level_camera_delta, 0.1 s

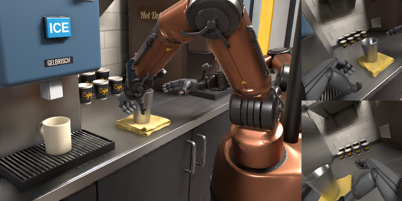R 88 315 1182, -82 32 -48, -50 1 86, 81, tips 13 -20 98, 18 98 99, 3 99 100, -10 99 97. L -40 311 919, 31 86 40, 73 6 -68, 32, tips 12 -17 104, 17 -62 105, 3 -62 105, -10 -62 102. Camera 446, 0 29 96, 100 -1 0

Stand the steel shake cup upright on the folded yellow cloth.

R509490506500500500500t500499500i500500500m500500500r500500500 L500500500500500500499t500500500m500500500r500500500
